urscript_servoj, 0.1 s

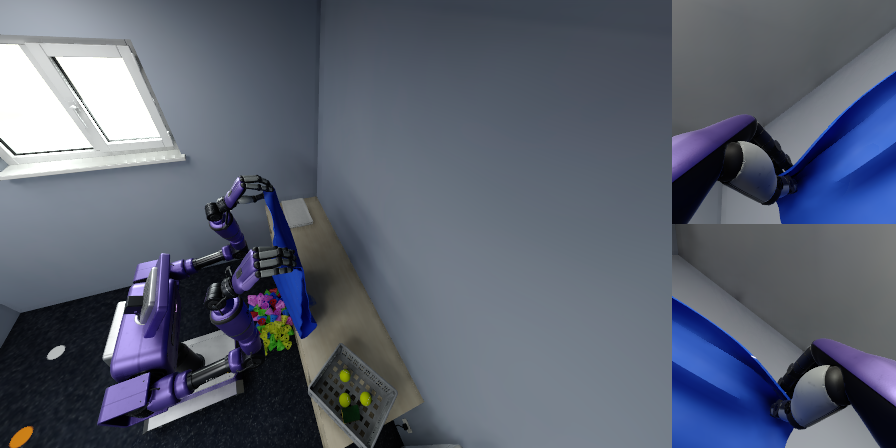R joints 103 -1 -14 100 -8 -73 15, 851 -202 1656, 99 0 -14, 14 0 99, 5, tips 27 61 219, 38 93 220, 7 91 220, -22 88 213, -48 92 191. L joints 103 6 -10 102 0 -73 12, 850 288 1657, 99 0 -15, -15 -1 -99, 4, tips 26 -62 219, 38 -91 221, 7 -94 221, -22 -88 213, -48 -91 192. Torso joints 229. Camera 765 -797 2450, 31 64 -70, 93 -37 8
servoj([1.8003, -0.0103, -0.2490, 1.7456, -0.1356, -1.2705, 0.2540]) # right
rq_move(248) # right
set_thumb([0.027, 0.061, 0.219]) # right
set_index([0.038, 0.093, 0.220]) # right
set_middle([0.007, 0.091, 0.220]) # right
set_ring([-0.022, 0.088, 0.213]) # right
set_little([-0.048, 0.092, 0.191]) # right
servoj([1.7927, 0.1036, -0.1758, 1.7732, 0.0045, -1.2694, 0.2072]) # left
rq_move(248) # left
set_thumb([0.026, -0.062, 0.219]) # left
set_index([0.038, -0.091, 0.221]) # left
set_middle([0.007, -0.094, 0.221]) # left
set_ring([-0.022, -0.088, 0.213]) # left
set_little([-0.048, -0.091, 0.192]) # left
set_torso([0.229])

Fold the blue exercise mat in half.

servoj([1.7999, -0.0101, -0.2491, 1.7463, -0.1368, -1.2679, 0.2541]) # right
rq_move(255) # right
set_thumb([0.029, 0.097, 0.207]) # right
set_index([0.035, 0.076, 0.214]) # right
set_middle([0.007, 0.083, 0.216]) # right
set_ring([-0.022, 0.089, 0.213]) # right
set_little([-0.048, 0.093, 0.191]) # right
servoj([1.7922, 0.1034, -0.1760, 1.7740, 0.0020, -1.2673, 0.2079]) # left
rq_move(255) # left
set_thumb([0.029, -0.097, 0.207]) # left
set_index([0.035, -0.073, 0.213]) # left
set_middle([0.008, -0.082, 0.216]) # left
